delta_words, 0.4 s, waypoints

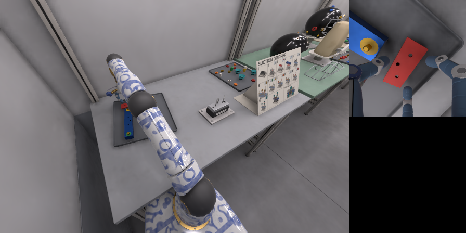R -286 524 616, -1 100 3, -38 -3 93, 70, tips 0 -43 147, 37 21 146, -37 21 147. Base. Head -30 47. Camera 556, 0 73 68, 100 0 0

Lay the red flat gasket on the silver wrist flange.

R down 8 tipnear 1t500501500i500500500m500500500 B500500500
